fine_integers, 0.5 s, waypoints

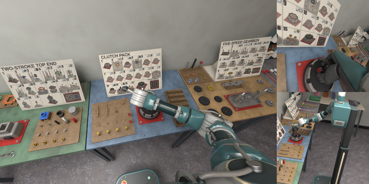R 505 -143 892, 1 0 -100, 70 -71 1, 14, tips 15 26 125, 15 67 126, 6 44 74, -10 40 66, -21 39 60. Base. Head -11 53. Camera 126 -18 1528, 59 -11 -80, -19 -98 0
50490,-14279,89220,29052,11881,128,1414,1508,2642,12469,1497,6743,12574,586,4368,7438,-959,4043,6623,-2109,3901,5974,0,0,0,-1924,9243

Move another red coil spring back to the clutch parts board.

50547,-14255,88205,29044,11885,152,1023,1508,3042,12469,1497,6343,12574,571,4386,7467,-962,4047,6640,-2087,3899,5971,1,6,6,-1930,9238
